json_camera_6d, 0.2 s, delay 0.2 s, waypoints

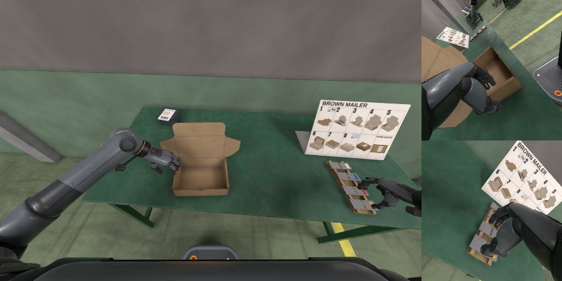R 632 222 560, 0 66 75, 8 -75 65, 56, tips 17 11 124, 27 83 125, 6 84 125, -13 40 67. L -189 132 608, 0 66 75, -100 2 -2, 40, tips 16 -18 124, 26 -75 125, 6 -75 124, -15 -75 121. Base. Head 0 49. Camera 665, 0 -66 -75
{"right": {"position": [0.632, 0.222, 0.560], "rotation": [-0.997, -0.059, 0.048, 0.076, -0.752, 0.655], "gripper": 0.056, "thumb": [0.017, 0.011, 0.124], "index": [0.027, 0.083, 0.125], "middle": [0.006, 0.084, 0.125], "ring": [-0.013, 0.040, 0.067]}, "left": {"position": [-0.189, 0.132, 0.608], "rotation": [0.029, 0.750, -0.661, -1.000, 0.019, -0.022], "gripper": 0.040, "thumb": [0.016, -0.018, 0.124], "index": [0.026, -0.075, 0.125], "middle": [0.006, -0.075, 0.124], "ring": [-0.015, -0.075, 0.121]}, "base": [0.000, 0.000, 0.000], "head": [-0.002, 0.852]}

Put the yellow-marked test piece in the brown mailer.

{"right": {"position": [0.643, 0.231, 0.567], "rotation": [-0.997, -0.058, 0.051, 0.077, -0.753, 0.654], "gripper": 0.058, "thumb": [0.017, 0.011, 0.124], "index": [0.027, 0.082, 0.125], "middle": [0.006, 0.084, 0.125], "ring": [-0.013, 0.040, 0.067]}, "left": {"position": [-0.188, 0.133, 0.607], "rotation": [0.029, 0.748, -0.663, -1.000, 0.021, -0.019], "gripper": 0.041, "thumb": [0.017, -0.018, 0.124], "index": [0.026, -0.074, 0.124], "middle": [0.006, -0.076, 0.125], "ring": [-0.015, -0.075, 0.121]}, "base": [0.000, 0.000, 0.000], "head": [-0.005, 0.854]}
